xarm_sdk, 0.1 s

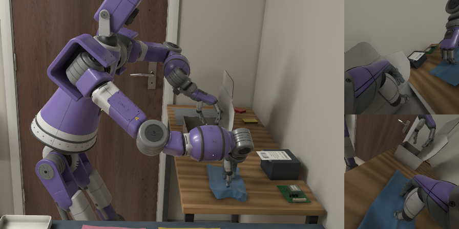R 542 -96 17, 0 0 -100, -16 99 0, 39, tips 15 20 124, 21 74 125, 4 74 125, -13 75 121. L 450 160 142, 25 0 -97, -97 1 -25, 34, tips 15 -22 124, 21 -71 125, 4 -71 125, -13 -72 122. Base. Camera 539 -1510 748, -14 93 -33, 98 17 6
right.set_servo_cartesian([542.4, -96.1, 17.3, -179.8, -0.1, -170.7])
right.set_gripper_position(349)
right.move_thumb(15.1, 19.6, 124.2)
right.move_index(20.7, 74.2, 125.0)
right.move_middle(3.7, 73.8, 125.0)
right.move_ring(-12.5, 74.9, 121.2)
left.set_servo_cartesian([450.5, 160.2, 142.4, -165.4, 0.1, -90.5])
left.set_gripper_position(299)
left.move_thumb(15.3, -22.4, 124.0)
left.move_index(20.9, -70.8, 125.2)
left.move_middle(4.2, -71.4, 125.1)
left.move_ring(-12.7, -71.9, 122.0)
base.move(0.0, 0.0, 0.0)

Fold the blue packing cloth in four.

right.set_servo_cartesian([542.4, -96.1, 13.6, -179.8, -0.1, -170.7])
right.move_index(20.6, 74.2, 125.0)
right.move_middle(4.0, 73.3, 125.5)
left.set_servo_cartesian([450.5, 160.1, 142.5, -165.4, 0.1, -90.5])
left.move_index(21.0, -70.0, 125.3)
left.move_middle(4.2, -71.5, 125.1)
left.move_ring(-12.8, -72.0, 122.0)
base.move(-0.2, 0.1, 0.0)
